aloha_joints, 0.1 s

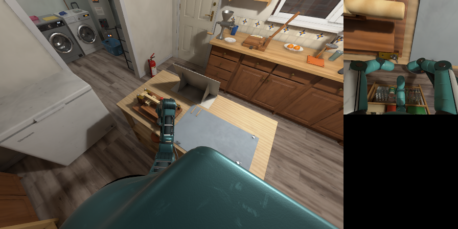R joints 56 25 99 20 -88 154, 375 -374 129, 0 -1 -100, -91 41 0, 32, tips 0 -25 136, 21 12 136, -21 12 136. Torso joints 765. Base. Head -53 54. Camera 75 -59 791, 35 -47 -81, -80 -60 0
[0.980, 0.433, 1.723, 0.343, -1.532, 2.685, 0.22, 0.000, -0.025, 0.136, 0.021, 0.012, 0.136, -0.021, 0.012, 0.136, 0.765, 0.000, 0.000, 0.000, -0.925, 0.942]

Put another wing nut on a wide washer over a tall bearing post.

[1.076, 0.345, 1.852, 0.382, -1.592, 2.646, 0.22, 0.000, -0.025, 0.136, 0.021, 0.012, 0.136, -0.021, 0.012, 0.136, 0.765, 0.000, 0.000, 0.000, -0.924, 0.942]
